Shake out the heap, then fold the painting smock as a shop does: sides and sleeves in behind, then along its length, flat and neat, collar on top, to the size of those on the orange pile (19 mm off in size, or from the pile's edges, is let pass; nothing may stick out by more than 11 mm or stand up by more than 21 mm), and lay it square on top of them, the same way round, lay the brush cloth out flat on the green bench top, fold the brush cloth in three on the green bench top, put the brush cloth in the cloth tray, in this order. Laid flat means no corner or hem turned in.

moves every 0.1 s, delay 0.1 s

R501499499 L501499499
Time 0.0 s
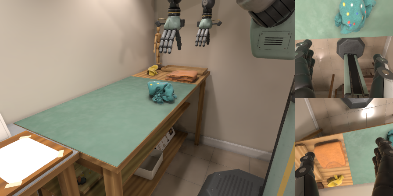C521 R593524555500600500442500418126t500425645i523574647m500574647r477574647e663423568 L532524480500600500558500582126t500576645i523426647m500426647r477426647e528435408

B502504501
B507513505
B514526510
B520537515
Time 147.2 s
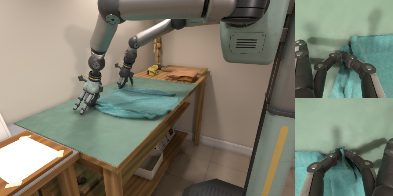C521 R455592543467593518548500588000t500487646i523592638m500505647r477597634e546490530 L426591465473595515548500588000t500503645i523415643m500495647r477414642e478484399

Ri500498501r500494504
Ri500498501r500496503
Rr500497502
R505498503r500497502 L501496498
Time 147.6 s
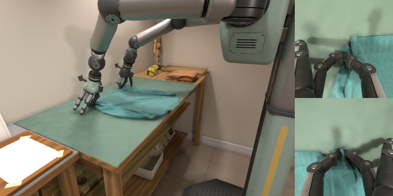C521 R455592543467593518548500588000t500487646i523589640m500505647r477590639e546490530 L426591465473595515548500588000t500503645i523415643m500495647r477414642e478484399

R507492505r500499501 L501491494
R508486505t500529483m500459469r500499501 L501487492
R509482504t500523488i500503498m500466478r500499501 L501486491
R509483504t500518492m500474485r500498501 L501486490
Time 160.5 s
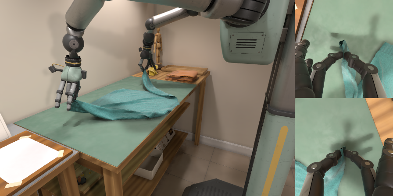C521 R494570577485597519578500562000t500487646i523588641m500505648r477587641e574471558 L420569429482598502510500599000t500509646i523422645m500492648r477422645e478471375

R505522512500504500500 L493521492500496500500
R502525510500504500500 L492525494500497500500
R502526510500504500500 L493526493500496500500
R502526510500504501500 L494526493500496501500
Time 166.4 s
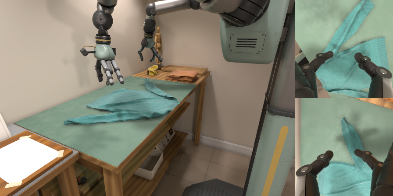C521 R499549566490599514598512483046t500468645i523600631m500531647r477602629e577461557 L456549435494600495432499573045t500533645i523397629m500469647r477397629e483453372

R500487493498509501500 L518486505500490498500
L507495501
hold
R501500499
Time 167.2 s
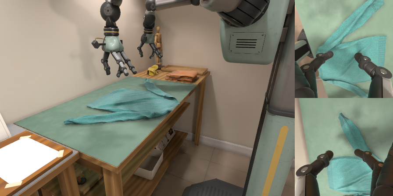C521 R498544563490599511594513469045t500468645i523600631m500530647r477602629e577456556 L465543438498600495422501562045t500532645i523397629m500470647r477397629e484449373

R485515486504485499500t500501500i500501499m500499500r500500499 L530513525500498500500t500498500i500500501m500501500r500500499
R485514487505484500500t500505499i500499501m500493499r500499501 L530513526501497500500
R486514486504484500500t500498501i500502499m500504502r500502498 L530514526i500499499e497505527
R487514486504484500500 L531514525501498499500r500496496
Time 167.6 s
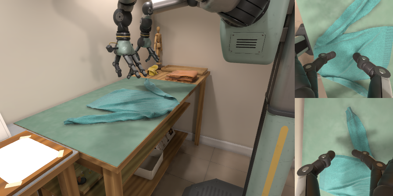C521 R492550558488598515599513492035t500472644i523602630m500525646r477600631e571458552 L476549448498600496420500560037t500529645i523398630m500474646r477400631e483452382

R486515487504484500500m500505501 L530514525501498499500r500496496
R485517487504484500500 L530516525501498500500i500498498
R484515488504485500500 L529514524501498500500
R484515487504485500500 L530514524501498500500
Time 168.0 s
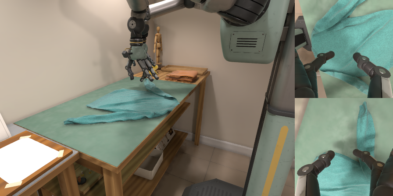C521 R486556553486598517598512514039t500471645i523602630m500527647r477601631e564461548 L488555459498600497418500558039t500529645i523399631m500472647r477401632e482455395

R485515486504484500500 L530513524501498499500e505509531
R485514486505484500500 L530513525501497499500
R486514487505485500500 L530513524501497500500r500496496
R485514486504484500500 L531514524501498500500
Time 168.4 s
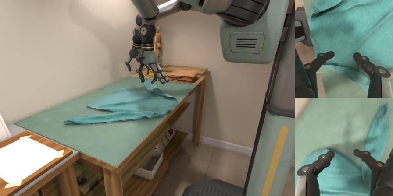C521 R477564547482596520591509540040t500470645i523602630m500528647r477601631e558464542 L502562471499600498416501554040t500529645i523399631m500472647r477401632e484459408

R484514485504484500500 L530515523501498500500
R485514486504485500500 L529515523501498500500r500496496
R485514486504485500500e487517487 L529514523501498499500
R484514487504484500500 L529514524501498500500
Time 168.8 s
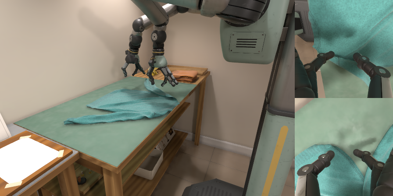C521 R469571541478595521579505561040t500470645i523602630m500528647r477601631e552468536 L516569482499600499414500551040t500529645i523399631m500472647r477401633e489465423

R485516486504484499500 L530514525501498500500r500496496
R486513488504486500500e489515486 L527513522501498500500e516511526
R492508491503491500500 L517508513
Lr500496496
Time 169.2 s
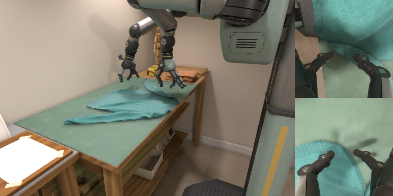C521 R462578535474594521562500578040t500470645i523602630m500528647r477601631e547475531 L528575493500600499412500548040t500529645i523399631m500472647r477402633e496471436

R501499499
hold
hold
Lr500496496
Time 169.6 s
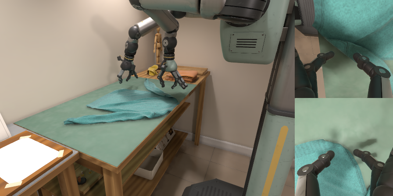C521 R461579535473594521560499580040t500470645i523602630m500528647r477601631e546475530 L529576494500600500412500548040t500529645i523399631m500472647r477402633e497471437

L500500499
hold
Lr500494494
L500499499
hold
Lr500496496
R502500499500499500500t500501500m500499500 L500500499500496500500t500497500i500498498m500504500
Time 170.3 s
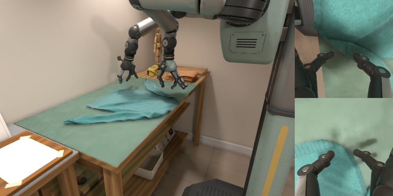C521 R461579535473594521560500580040t500470645i523602630m500528647r477601631e546475530 L529576494500600500412500548040t500529645i523399631m500472647r477401632e497472437

R504501499500497500500 L500501499501488500500i500499499m500505499r500497497
R505502499499496500500 L500502500501483500500t500489497i500501501m500517495r500499499
R506502498499496499500 L501502500500483500500t500498500i500498498m500502500r500496496
R507502498500497499500 L500502500500483500500t500495499i500498498m500507499r500496497
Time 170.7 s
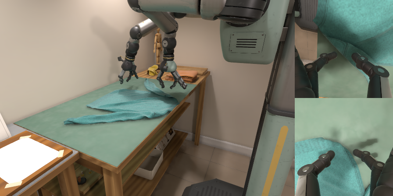C521 R463580535473594519557500582039t500471645i523602630m500527647r477601631e547475532 L528577494500600500405500531025t500524644i523400632m500482644r477402633e496473436

R506502498500497499500 L500502499500482500500t500503501i500497497m500493502r500493494
R506502498500496499500 L499502499500482500500t500502501i500496497r500496496
R506503499500496499500e503506505 L500502500500482500500r500498498
R506502500499496500500 L500502500500482500500i500497497e501502501
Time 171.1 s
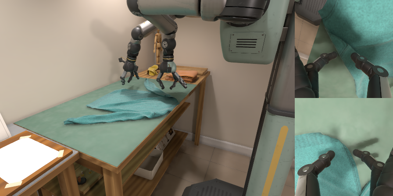C521 R465581534473595517552499585039t500471645i523602630m500527647r477601631e548475533 L528578495500600500400500505029t500525644i523399631m500478646r477398630e496477436

R506502499499496500500 L500503500500482500500i500499499e502495502
R506501499500496499500e502506504 L500502500500483500500
R506502498500497499500 L499502499501483500500
R506503498499497499500 L499503498501483500500e499506499
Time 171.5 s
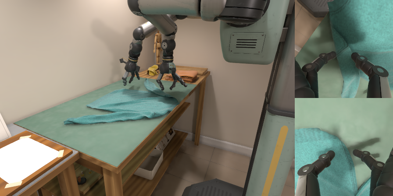C521 R467582534473595515547500588039t500471645i523602630m500527647r477601631e551476537 L528579495500600500403500477031t500525645i523397629m500476646r477397629e496476437

R505502499500496499500 L499503498500482500500
R505502499500496499500 L500503499500482500500
R506502499500496500500 L500503500500483500500
R506502499499496500500 L499502500500483500500e499503500
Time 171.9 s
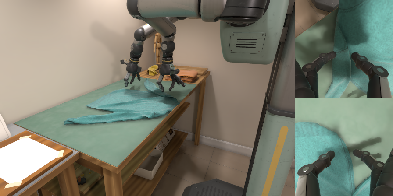C521 R469584534473596513542499591039t500471645i523602630m500527647r477601631e552477538 L527581495500600500412500452031t500525645i523397629m500476646r477397629e495479436

R506502498499497499500 L500502499500482500500e502497502
R505502498500497499500 L500503499500482500500
R506502498500496499500 L500503499501483500500e500503500
R505500499500496499500 L499502500501483500500
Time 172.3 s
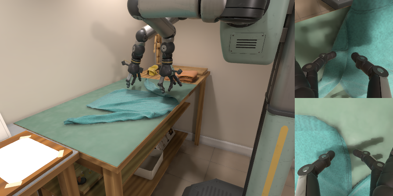C521 R472585534474596511537500593039t500471645i523602630m500527647r477601631e553477540 L527583495500600500429500430031t500525645i523397629m500476646r477397629e496480436

R506502498500496499500 L500503499500482500500
R505503498 L500502499500486500500
hold
L500499499
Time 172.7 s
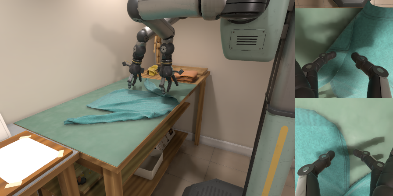C521 R473586534474596509533500595039t500471645i523602630m500527647r477601631e554476541 L526584496500600500446500416031t500525645i523397629m500476646r477397629e495482436

hold
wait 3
R500499498
hold
hold
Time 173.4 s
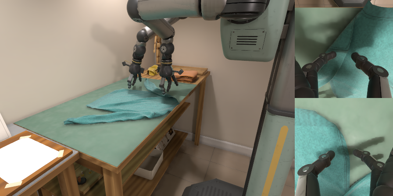C521 R473586533474596509533500595039t500471645i523602630m500527647r477601631e554476541 L526584496500600500446500416031t500525645i523397629m500476646r477397629e495482436

hold
R500505498 L501506499
R500510496 L500513499
R500513496e497516498 L500516499
R499512498 L500514499
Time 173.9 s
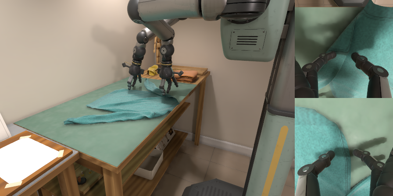C521 R473589532475596509533500595039t500471645i523602630m500527647r477601631e553477540 L526587496500600500446500416031t500525645i523397629m500476646r477397629e496484436

R500508499e500514500 L500508499e502506501
hold
R502500499500500500500 L501500499
hold
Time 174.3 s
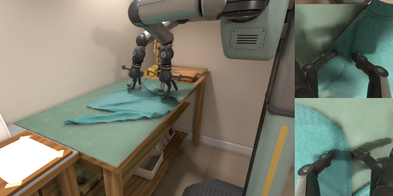C521 R472592532474596509533500594038t500472645i523602630m500527647r477601631e553482540 L526591496500600500446500416031t500525645i523397629m500476646r477397629e496486437

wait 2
R501500499t500502500m500497500r500502498 Lt500497500m500502500
Rt500505500m500495500 Lt500495500m500504500
Rm500495500
Rt500505500m500495500 Lt500495500m500504500
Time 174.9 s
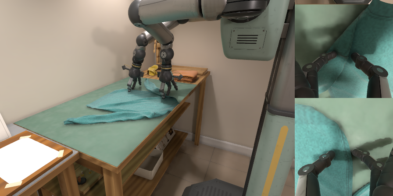C521 R472592532474596509533500595035t500473645i523602630m500525647r477601631e553482540 L526591496500600501446500416028t500523645i523397629m500477646r477397629e496487437

Rt500505500m500495500 Lt500495500m500504500
Rt500505500m500495500 Lt500495500
Rt500505500m500495500 Lt500495500m500504500
Rt500505500m500495500 Lt500495500m500504500
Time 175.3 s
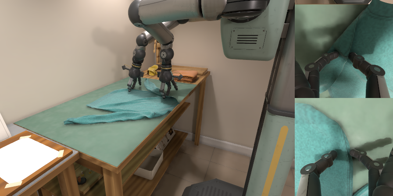C521 R472592532474596509532500595024t500478645i523602630m500519647r477600631e553482540 L526591496500600501446500416019t500518645i523397629m500482646r477397629e496487437

Rt500505500m500495500 Lt500495500
Rt500505500m500495500 Lt500495500m500504500
Rt500505500m500495500 Lt500495500m500504500
Rt500505500m500495500 Lt500495500
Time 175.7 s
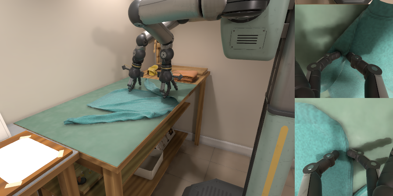C521 R472592532474596509532500595016t500481645i523602630m500515647r477600631e553482540 L526591496500600501446500416011t500513645i523397629m500485646r477397629e496487437

Rt500505500m500495500 Lt500495500m500504500
Rt500505500m500494500 Lt500495500m500504500
Rt500505500m500494500 Lt500495500m500504500
Rt500505500m500494500 Lt500495500m500505500
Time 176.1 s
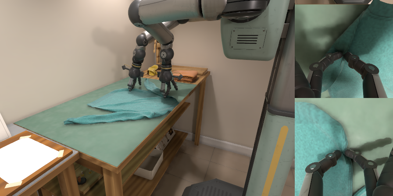C521 R472592532474596509532500595005t500486645i523602630m500509647r477600631e553482540 L526591496500600501446500416001t500508645i523397629m500489646r477397629e496487437

Rt500506500m500493499 Lt500494500
Rt500504498m500493497 Lm500507499
Rt500516493i500499501m500476487r500500499 Lt500489495i500502502m500515493r500502501
Rt500526485i500496504m500462473r500497502 Lt500478487i500506505m500532481r500506505
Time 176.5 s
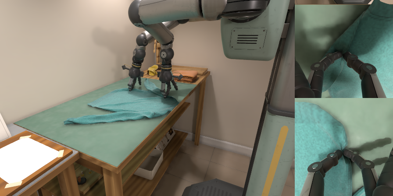C521 R472592532474596509532500595001t500488646i523602630m500507648r477600631e553482540 L526591496500600501446500416000t500506646i523397629m500489648r477397629e496487437

Rt500531481i500492506m500457466r500494505 Lt500469479m500545468r500506505
Ri500492506r500495504 Lt500468478i500506505m500545467r500506505
R501499499i500494505r500496503 Li500506505r500506505
Ri500493504r500496502 Li500506505r500507505
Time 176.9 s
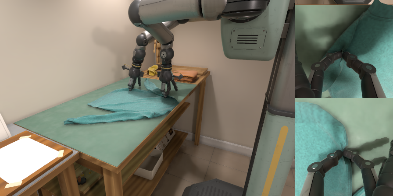C521 R472592532474596509532500595000t500489645i523595636m500505647r477593637e553482540 L526590496500600501446500416000t500504645i523403634m500490648r477403634e496486437

Ri500493504r500497502 Lt500472481i500507505r500507504
Ri500494504r500498501 Lr500507504
Ri500493504r500495503 Lr500507504
Ri500493504r500495503 Li500503502r500507504
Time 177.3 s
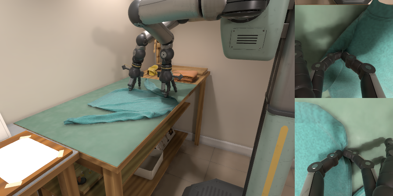C521 R473592532474596509533500595000t500489645i523587640m500505647r477590639e553482540 L526591496500600500446500416000t500502644i523410639m500491647r477412639e496486437

Ri500496502r500495503 Li500503502r500507504
R499496497i500497502 L500497498r500507503
R497491493501500500500i500497501r500497501 L501492496501500499500
R495487490502500499500 L502489494502500499500
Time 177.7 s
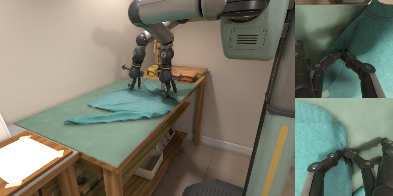C521 R472591532474596509533500595000t500489645i523582644m500505647r477584642e553482540 L526590496500600500446500416000t500502644i523413641m500491647r477419644e496486437

R494485490502500499500i500499500r500498501 L503489492503500499500
R494485490502500499500i500498500r500497501 L504490492
R495486490502500499500r500496502 L503490493502500498500
R495486490502500499500r500497501 L503490494
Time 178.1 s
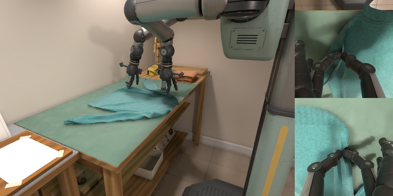C521 R470586528476596511532497595000t500489645i523579645m500505647r477582644e550479536 L527586493501600504446504416000t500502644i523414642m500491647r477422645e493484433

R502501501500500500500r500498501 L501500499500500500500
hold
hold
hold
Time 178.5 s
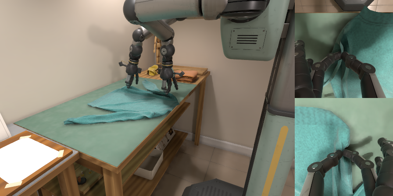C521 R470585527476596512532496594000t500489645i523577645m500505647r477578645e550478536 L527585493502600504446504416000t500502644i523414642m500491647r477422645e492484432

R501499498
hold
hold
hold
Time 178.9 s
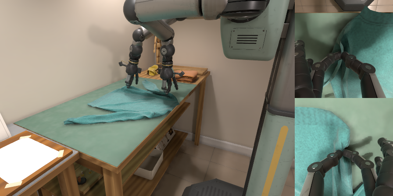C521 R470585527476596512532496595000t500489645i523577645m500505647r477578645e550478536 L527585493502600504446504416000t500502644i523414642m500491647r477422645e492484432

R496493490501500500500 L501495495502500499500
R492486481503500499500 L501491491503500498500
R490483476504500498500 L501489488504500498500
R490486476504500498500 L501490487504500497500
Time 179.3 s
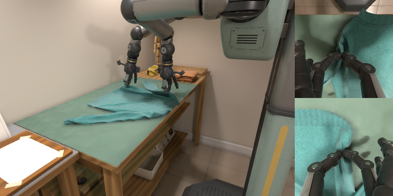C521 R467581522477596515532493594000t500489645i523577645m500505647r477578645e547477532 L528583491504600507446508416000t500502644i523414642m500491647r477422645e490483429

R490497478505500498500 L501497487504500497500
R490507479505500498500 L501504487504500498500
R490512478504500498500 L502508487504500498500
R490510478504500498500 L501508487503500498500
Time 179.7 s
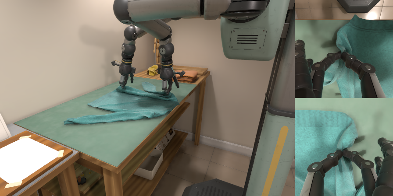C521 R462582513480596521532486594000t500489645i523577645m500505647r477578645e541478519 L528583485507599513446515417000t500502644i523414642m500491647r477422645e485484420

R495505486 L501505492502500498500
hold
L502499500
L502499501
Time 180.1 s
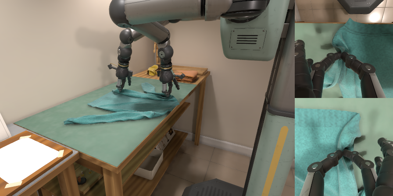C521 R460584508482595524532483593000t500489645i523577645m500505647r477578645e537482510 L528585482509598516446518418000t500502644i523414642m500491647r477422645e483486415

hold
R501499499
hold
hold
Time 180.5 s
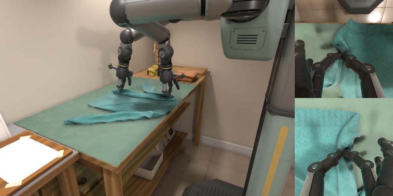C521 R460584508482595524532483593000t500489645i523577645m500505647r477578645e537482510 L528585483509598515446518418000t500502644i523414642m500491647r477422645e483486415

hold
R500503498 L501503499
R499508496 L501507498
R499510494 L501508497
